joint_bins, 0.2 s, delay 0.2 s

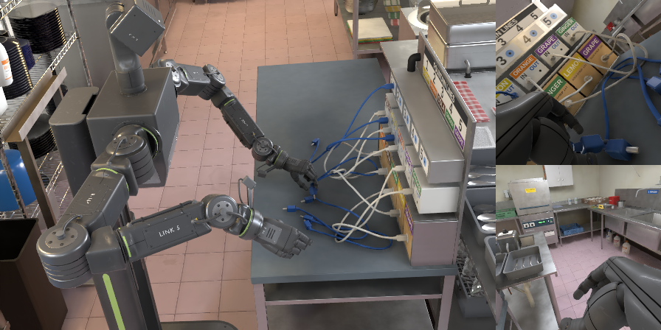R joints 94 106 -94 134 58 -42 97, 446 -364 361, 45 54 -71, 77 -64 0, 15, tips 12 20 105, 13 59 106, 5 36 62, -8 33 55, -18 32 50. L joints 34 62 -83 99 -55 -25 117, 494 250 47, 46 -11 -88, -80 38 -46, 16, tips 13 -19 104, 13 -59 105, 6 -37 63, -8 -33 56, -18 -33 50. Torso joints 813. Base. Camera 439 -1301 1178, -8 83 -55, 100 3 -9

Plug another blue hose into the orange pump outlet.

128 128 128 128 128 128 128 47 128 128 128 128 128 128 128 128 128 128 128 128 128 128 128 128 127 128 127 129 127 128 50 128 128 128 128 128 128 128 128 128 128 128 128 128 128 128 128 128 128 128
